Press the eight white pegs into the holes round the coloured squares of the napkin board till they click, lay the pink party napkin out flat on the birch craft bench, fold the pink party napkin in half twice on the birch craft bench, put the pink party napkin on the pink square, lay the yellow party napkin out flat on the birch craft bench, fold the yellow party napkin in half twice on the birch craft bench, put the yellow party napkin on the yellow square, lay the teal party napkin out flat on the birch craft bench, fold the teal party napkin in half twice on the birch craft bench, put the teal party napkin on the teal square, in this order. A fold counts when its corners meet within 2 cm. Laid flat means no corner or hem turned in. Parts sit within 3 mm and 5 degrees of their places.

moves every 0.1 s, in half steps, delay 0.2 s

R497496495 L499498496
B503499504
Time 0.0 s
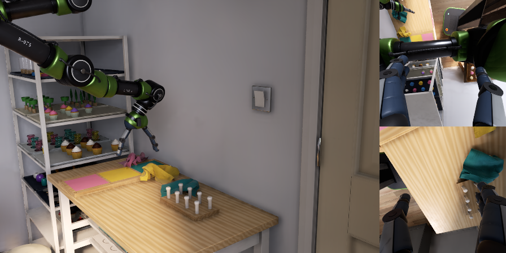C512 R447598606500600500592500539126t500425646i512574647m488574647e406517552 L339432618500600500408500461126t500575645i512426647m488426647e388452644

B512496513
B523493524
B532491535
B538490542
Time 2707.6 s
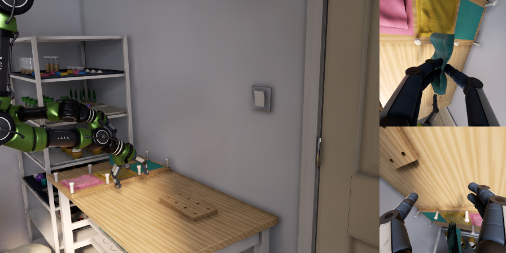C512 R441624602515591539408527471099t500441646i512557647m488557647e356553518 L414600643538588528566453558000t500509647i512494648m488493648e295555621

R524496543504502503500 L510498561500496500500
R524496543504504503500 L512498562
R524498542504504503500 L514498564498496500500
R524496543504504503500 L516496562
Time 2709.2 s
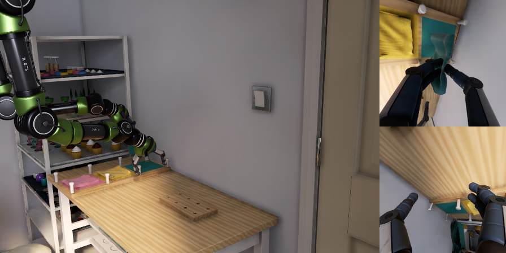C512 R456624633512588546404522482099t500441646i512558647m488558647e378555540 L430600684538588528564453561000t500509647i512494648m488493648e316555625

R513502547505506503500 L533506551
R513502547505506503500 L535510550
R511504547505506503500 L538514546
R513502547505506503500 L539520542
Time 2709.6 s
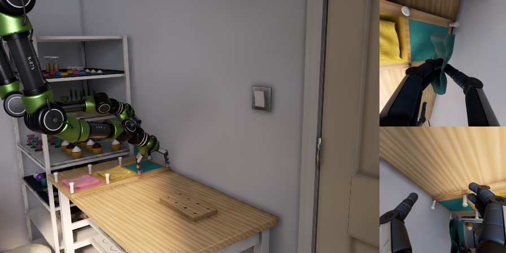C512 R459625642512587549403521486099t500441646i512558647m488558647e383554547 L435601693538588528563453562000t500509647i512494648m488493648e324553629

R513502545505506503500 L539524540
R513502545504506503500 L538526536
R511502539504506503500 L531524531
R508500532 L522518523
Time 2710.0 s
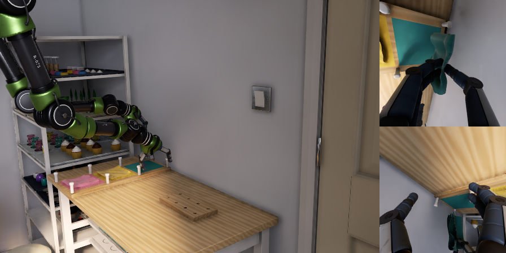C512 R461626650512585551402519490099t500441646i512558647m488558647e388551554 L442605701538588528564453562000t500509647i512494648m488493648e332550634

L512510513
L505502505
hold
hold
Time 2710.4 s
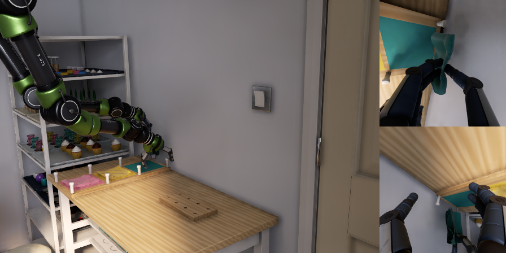C512 R462626655512585552402518493099t500441646i512558647m488558647e391549560 L446609705538588528563453562000t500509647i512494648m488493648e339547638

R498498500
hold
hold
hold
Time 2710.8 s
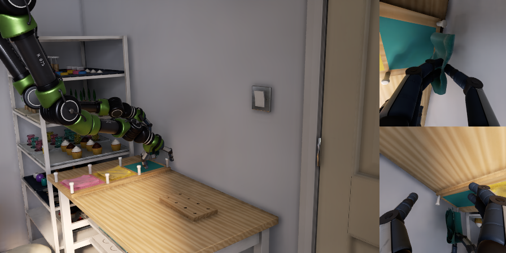C512 R462626655512585552402519493099t500441646i512558647m488558647e391549560 L446609705538588528563453562000t500509647i512494648m488493648e339547639

hold
hold
hold
hold
hold
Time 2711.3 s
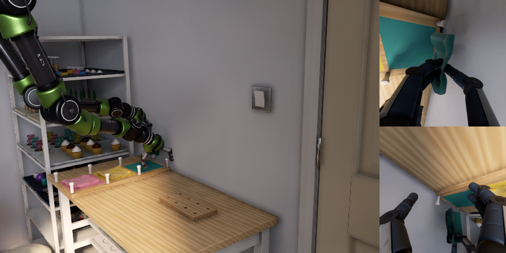C512 R462626655512585552402519493099t500441646i512558647m488558647e391549560 L446609705538588528563453562000t500509647i512494648m488493648e339547639

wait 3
L500498500
L502500502
L504504503
L505506505
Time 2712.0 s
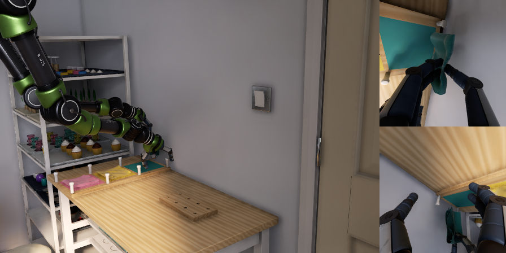C512 R462626655512585552402519493099t500441646i512558647m488558647e391549560 L446609705538588528563453562000t500509647i512494648m488493648e339547639

L507508505
L507508505
L509506506
L509506506
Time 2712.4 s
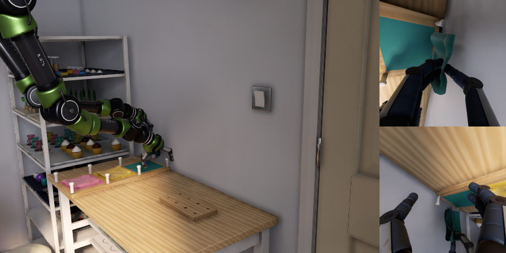C512 R462626655512585552402519493099t500441646i512558647m488558647e391549560 L447610706538588528563453562000t500509647i512494648m488493648e341546640

L507504505
L507506505
L507506505
L507508505
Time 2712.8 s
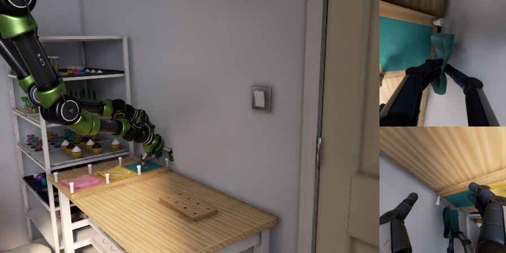C512 R462626655512585552402519493099t500441646i512558647m488558647e391549560 L449611707538588528563453562000t500509647i512494648m488493648e343545641

L505508503
L504510503
L504510503
L505510503
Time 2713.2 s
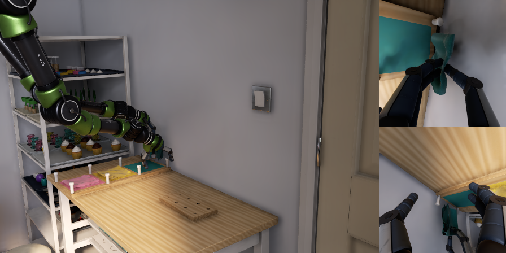C512 R462626655512585552402519493099t500441646i512558647m488558647e391549560 L450613708538588528563453562000t500509647i512494648m488493648e346543643

L505510503
L504510501
L502508500
hold
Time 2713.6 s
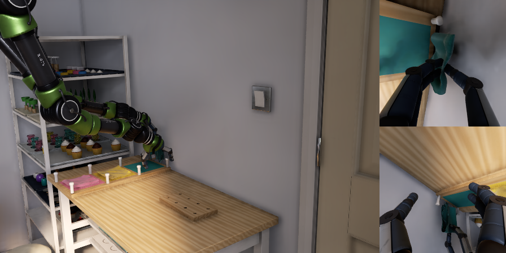C512 R462626655512585552402519493099t500441646i512558647m488558647e391549560 L451616709538588528563453562000t500509647i512494648m488493648e348541644

L498502498
L498498498
hold
hold
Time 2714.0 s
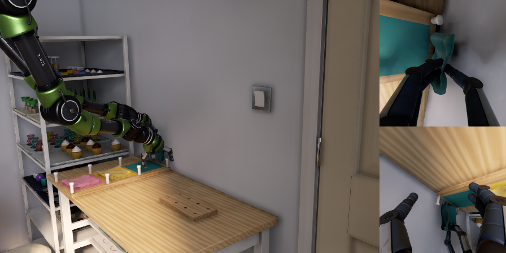C512 R462626655512585552402519493099t500441646i512558647m488558647e391549560 L452617710538588528563453562000t500509647i512494648m488493648e350540645

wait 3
L496494499
hold
L496496499
hold
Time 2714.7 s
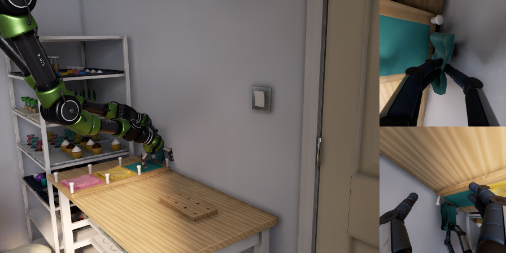C512 R462626655512585552402519493099t500441646i512558647m488558647e391549560 L452617710538588528563453561000t500509647i512494648m488493648e350540645

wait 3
L496498499
L496502499
L492506498500500502500
L491508496
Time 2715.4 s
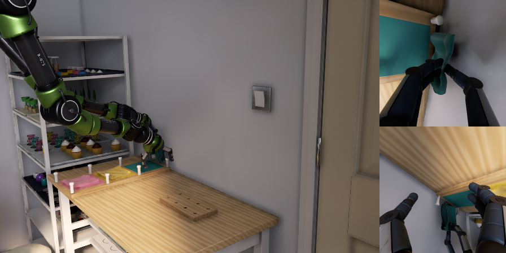C512 R462626655512585552402519493099t500441646i512558647m488558647e391549560 L452617710538588528563453562000t500509647i512494648m488493648e350540645

L489506494
L485504491
L486502489
L484500487
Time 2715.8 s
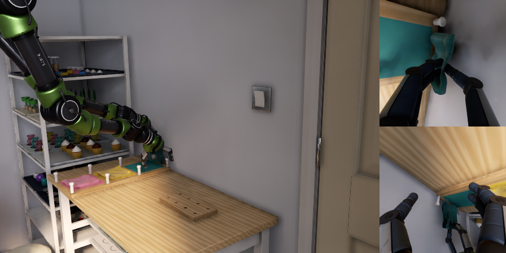C512 R462626655512585552402519493099t500441646i512558647m488558647e391549560 L451619709537589528564454562000t500509647i512494648m488493648e350540645

L484502487
L486502487
L484504487
L484502487
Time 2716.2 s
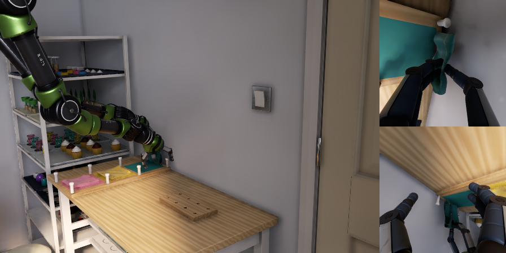C512 R462626655512585552402519493099t500441646i512558647m488558647e391549560 L449619708537589528564454562000t500509647i512494648m488493648e347542644

L486502487
L486504489
L487502491
L489502492
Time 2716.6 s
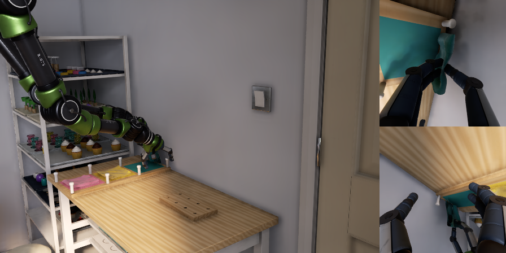C512 R462626655512585552402519493099t500441646i512558647m488558647e391549560 L447621706537589528564454562000t500509647i512494648m488493648e345544642

L493500495
hold
hold
hold
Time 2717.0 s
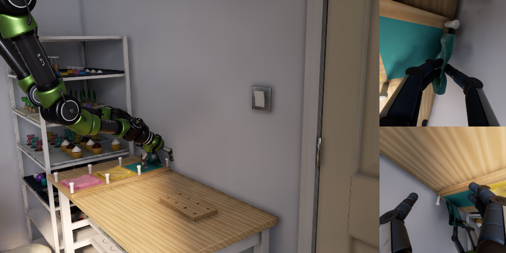C512 R462626655512585552402519493099t500441646i512558647m488558647e391549560 L445621705537589528564454562000t500509647i512494648m488493648e343545641

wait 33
L495500495
L493502493
L490506490
L488508487
L486510487500502502500
L487510485
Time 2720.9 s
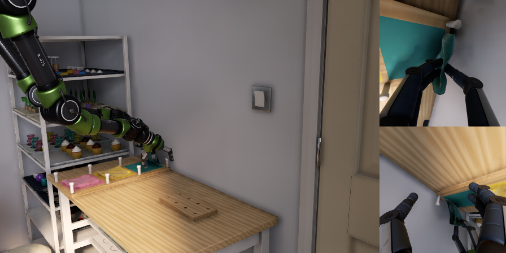C512 R462626655512585552402519493099t500441646i512558647m488558647e391549560 L445622704537589528564454562000t500509647i512494648m488493648e343545640

L486512487
L486514487500502502500
L484514487
L486514489497502504500
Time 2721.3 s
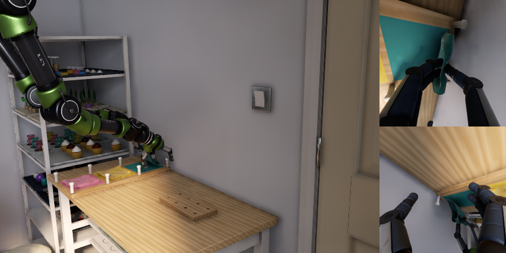C512 R462626655512585552402519493099t500441646i512558647m488558647e391549560 L443624702537589527565455561000t500509647i512494648m488493648e341546639

L486514489
L488514489497500504500
L488514489
L488512489499500504500
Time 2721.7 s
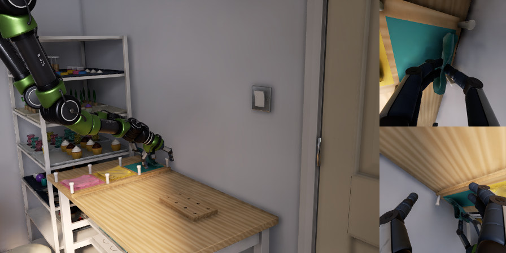C512 R462626655512585552402519493099t500441646i512558647m488558647e391549560 L441627700535590526566456561000t500509647i512494648m488493648e340547639

L488512489
L488514487499502504500
L488514487
L488516487498502502500
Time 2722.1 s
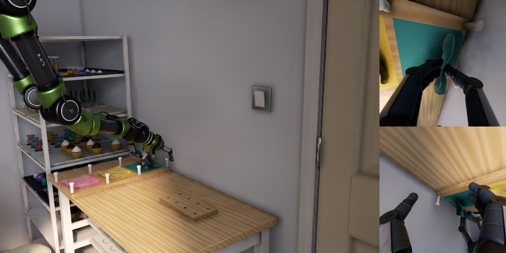C512 R462626655512585552402519493099t500441646i512558647m488558647e391549560 L439630698534591526567458561000t500509647i512494648m488493648e339547638

L486516487498500502500
L486514487
L486512487500500502500
L486512487
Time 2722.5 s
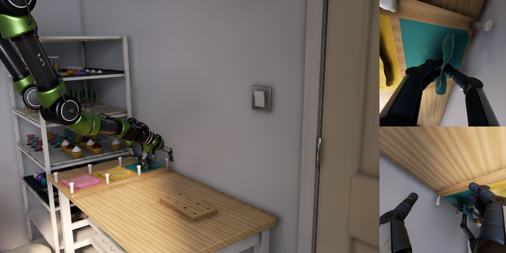C512 R462626655512585552402519493099t500441646i512558647m488558647e391549560 L437633697533591524568459561000t500509647i512494648m488493648e339547638

L486514487500502502500
L486514487498502502500
L486514487
L486514489498500502500
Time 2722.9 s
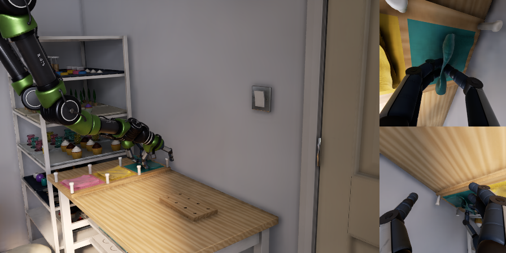C512 R462626655512585552402519493099t500441646i512558647m488558647e391549560 L435636695532592524568460561000t500509647i512494648m488493648e338548637

L487512491500500502500
L489510494500500502500
hold
hold
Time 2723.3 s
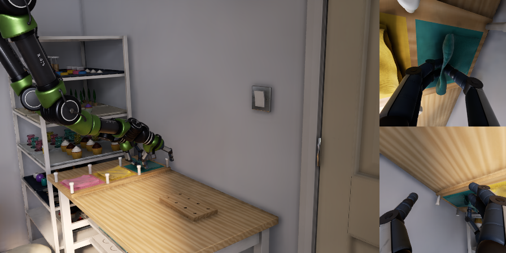C512 R462626655512585552402519493099t500441646i512558647m488558647e391549560 L433638693531592523569462561000t500509647i512494648m488493648e337548636

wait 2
L498498498
hold
L496498497t500486493i500511495m500510495
L495496497t500498497i500499498m500499498
L493496495t500512499i500486499m500486499
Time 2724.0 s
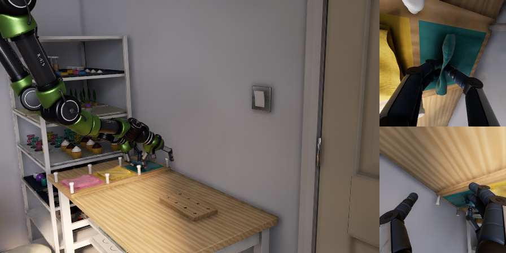C512 R462626655512585552402519493099t500441646i512558647m488558647e391549560 L432639692530593523569462561000t500509647i512494648m488493648e337548636

L489494492t500517499i500481499m500482499
L487494491t500518500i500481500m500482500
L487494491t500509500i500490500m500490500
L489494492m500497500
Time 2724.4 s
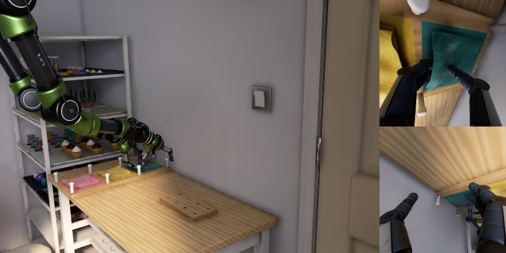C512 R462626655512585552402519493099t500441646i512558647m488558647e391549560 L431639692530593523569462561022t500521645i512481647m488481646e336549636

L490494490
L490494490
L490494490
L489494492
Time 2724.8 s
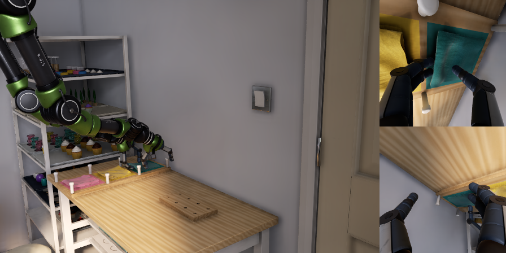C512 R462626655512585552402519493099t500441646i512558647m488558647e391549560 L430639690530593523569462561035t500527645i512475647m488475647e333550634

L487496491
L489494494
L491494494
L493496495
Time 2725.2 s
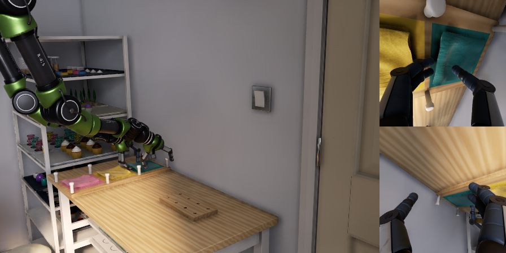C512 R462626655512585552402519493099t500441646i512558647m488558647e391549560 L428638689530593523569462561034t500527645i512475647m488475647e331551633

hold
L496498497
hold
hold
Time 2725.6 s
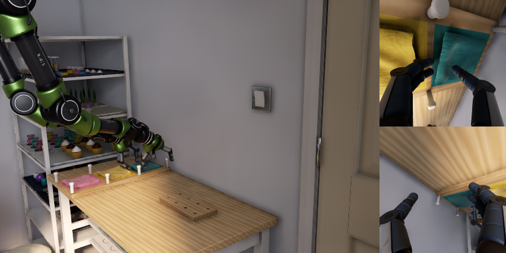C512 R462626655512585552402519493099t500441646i512558647m488558647e391549560 L427638688530593523569462561034t500527645i512475647m488475647e329552632

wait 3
L500500498
hold
hold
L498498500
hold
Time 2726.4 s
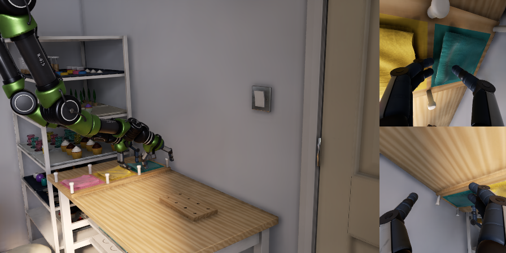C512 R462626655512585552402519493099t500441646i512558647m488558647e391549560 L427638688530593523569462561034t500527645i512475647m488475647e329551632

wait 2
L498488500t500508500i500491500m500491500
L498478498t500517500i500483500m500483500
L498466498t500524500i500476500m500475500
L500458500t500527500i500473500m500472500
L506454501498498502500t500523500i500476500m500476500
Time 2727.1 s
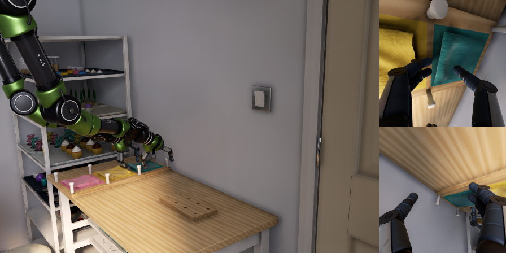C512 R462626655512585552402519493099t500441646i512558647m488558647e391549560 L427636689530593523569462561047t500533645i512468647m488469647e328552632

L510456502495496505500i500484499
L516458503493494507500
L522460502492492509500
L526460501490492510500
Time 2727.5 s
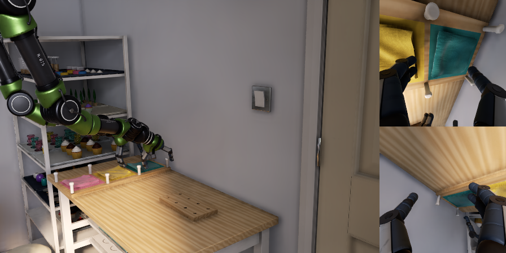C512 R462626655512585552402519493099t500441646i512558647m488558647e391549560 L428630689529593522569464562105t500561646i512440647m488439647e327552631

L528460502490492510500
L528460502488492510500
L528460502488492510500
L524466503490492510500
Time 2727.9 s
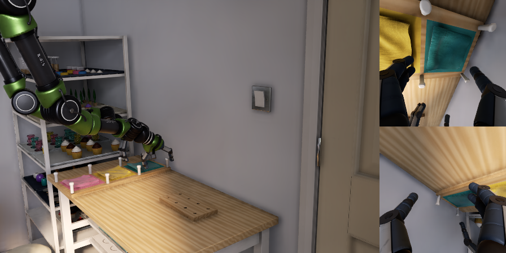C512 R462626655512585552402519493099t500441646i512558647m488558647e391549560 L432623689523596518568471567109t500564646i512437646m488437647e331551633

L518474502493494507500
L512484502
L504492499498498502500
hold
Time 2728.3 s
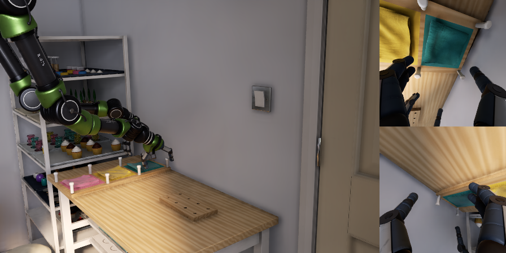C512 R462626655512585552402519493099t500441646i512558647m488558647e391549560 L436618690518598513566478572109t500564646i512437646m488437647e337548635

hold
L498496500
hold
hold
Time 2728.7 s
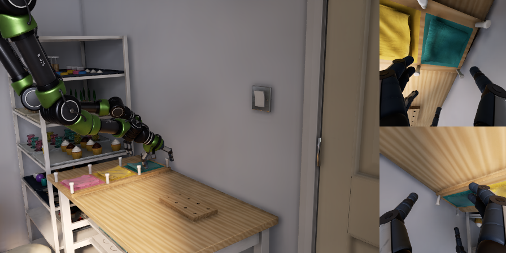C512 R462626655512585552402519493099t500441646i512558647m488558647e391549560 L437617690517598512566480573109t500564646i512437646m488437647e339548635

hold
R494490487 L489490494
R491482474498498498500 L478480489
R486470456495496497500 L465466483502500498500
R484462446493496496500 L455456481502498498500
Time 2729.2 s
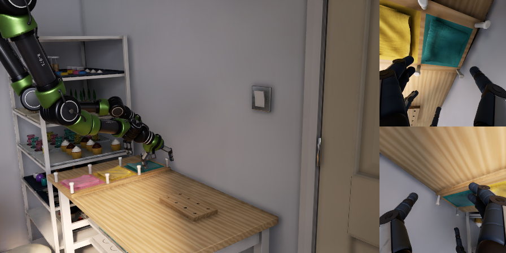C512 R462626654512585551402519493099t500441646i512558647m488558647e391549560 L436616690517598512566480573109t500564646i512437646m488437647e338548635

R483456440493496496500 L449450478
R481456439493496496500 L447450477500498498500
R479458441493494496500 L447454477501498496500
R477460440493494496500 L447456477
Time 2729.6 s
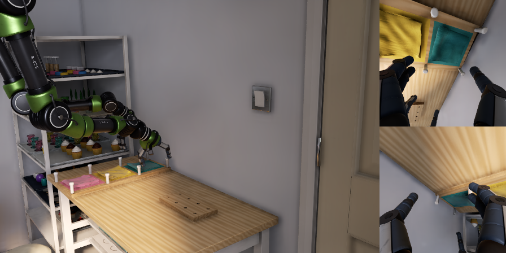C512 R460619645513587548403520490099t500441646i512558647m488558647e385552551 L429609687518598513565478573109t500564646i512437646m488437647e330551632

R475462440493494495500 L443460477502500498500
R471462439493496495500 L442460476
R467464438493496496500 L438466473504500501500
R463464440493494496500 L438470473
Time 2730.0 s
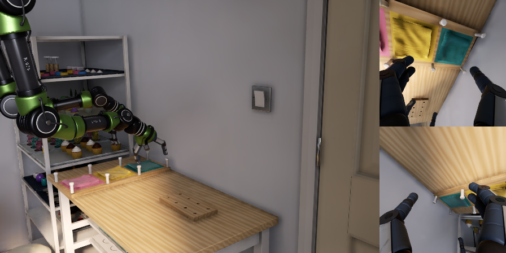C512 R456613635514588545404522486099t500441646i512558647m488558647e379555542 L420602683519597514564477573109t500564646i512437646m488437647e320554627

R463466440493494496500 L438474471504500501500
R463468440493494496500 L440474472
R463470440491496496500 L440476472504500501500
R461470439491496496500 L440476472
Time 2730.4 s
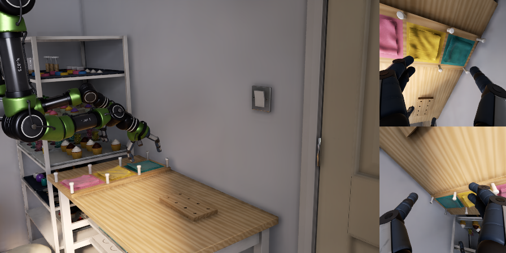C512 R451607625514590542405524482099t500441646i512558647m488558647e372556533 L410597678519597516564475573109t500564646i512437646m488437647e310555623

R461470441493494496500 L438478471504500501500
R459468441493494496500 L438480471
R461468439493494496500 L439480470504500501500
R461468439492494498500 L436478471
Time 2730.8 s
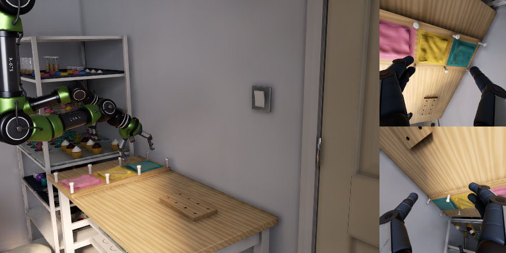C512 R445602615515591538406525478099t500441646i512558647m488558647e365555525 L400593674519596518564474572109t500564646i512437646m488437647e301555619

R461468439492494498500 L436476471
R461470439493496496500 L436476473502500500500
R461470437491496496500 L436476473504500501500
R461472439493494496500 L438476473
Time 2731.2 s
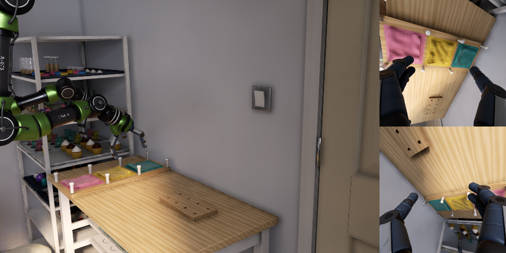C512 R438597605515593534407525474099t500441646i512558647m488558647e358553517 L390590669519596520564473572109t500564646i512437646m488437647e290554615

R467476449493494496500 L445480477
R475480460 L456484483502500502500
R486488477 L473490491
hold
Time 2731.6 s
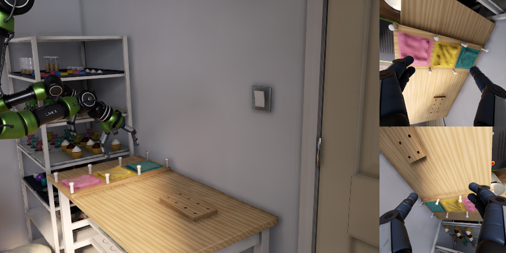C512 R432593595517594531408526470099t500441646i512558647m488558647e351550509 L380586665519596521564472571109t500564646i512437646m488437647e280552611

hold
hold
hold
hold
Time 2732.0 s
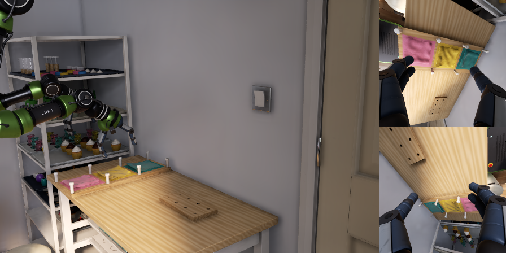C512 R431592593517594530409526469099t500441646i512558647m488558647e348549507 L378585664518596522565472571109t500564646i512437646m488437647e277551610

hold
hold
hold
hold
hold
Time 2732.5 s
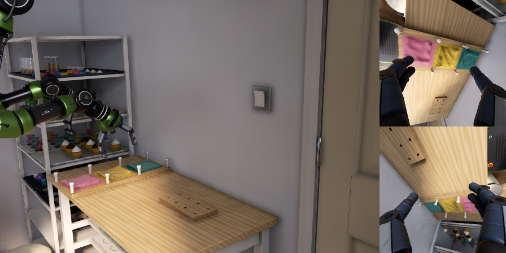C512 R431592593517594530409526469099t500441646i512558647m488558647e348549507 L378585664518596522565472571109t500564646i512437646m488437647e277551610

R498498498
hold
hold
hold
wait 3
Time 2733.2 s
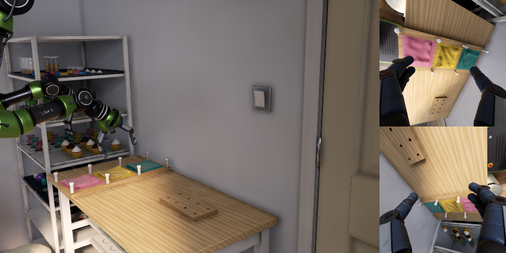C512 R431591593517594530409526469099t500441646i512558647m488558647e348549507 L378585664518596522565472571109t500564646i512437646m488437647e277551610

hold
hold
hold
hold
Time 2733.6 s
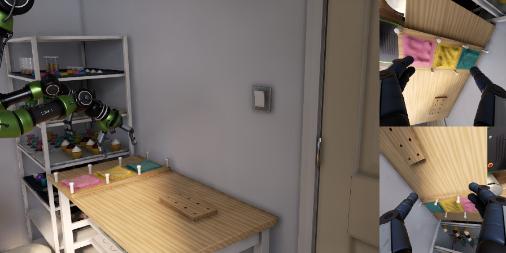C512 R431591593517594530409526469099t500441646i512558647m488558647e348549507 L378585664518596522565472571109t500564646i512437646m488437647e277551610

done
